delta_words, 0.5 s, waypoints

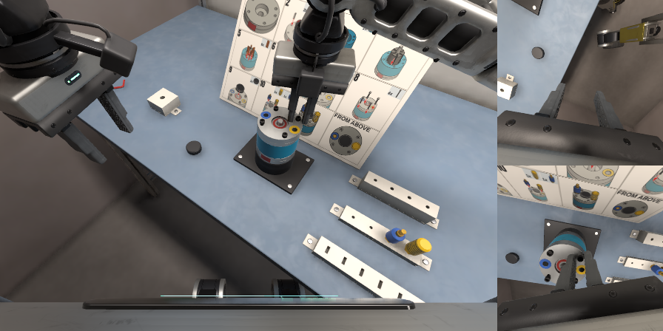R 94 297 303, 0 100 0, 98 0 -20, 16. L -199 247 204, 0 100 0, -36 0 -93, 50. Base. Head 0 57. Camera 441, 0 84 54, 100 0 0

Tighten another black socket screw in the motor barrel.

R right 0 ccw 35 L right 0 B500500500 E500500
